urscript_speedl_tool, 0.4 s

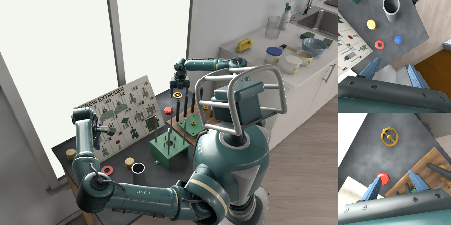R 78 1005 1237, 0 100 1, 100 0 7, 74. L -278 854 668, 0 100 0, -14 0 -99, 76. Base. Camera 1090, 1 68 73, 100 -2 0

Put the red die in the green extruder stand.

speedl(in_tool([0.018, 0.031, 0.001, 0.00, 0.00, 0.00]), a=5) # right
rq_move(83) # right
speedl(in_tool([-0.008, -0.102, 0.203, -0.01, -0.01, 0.40]), a=5) # left
rq_move(79) # left
set_base([0.000, 0.000, 0.000])
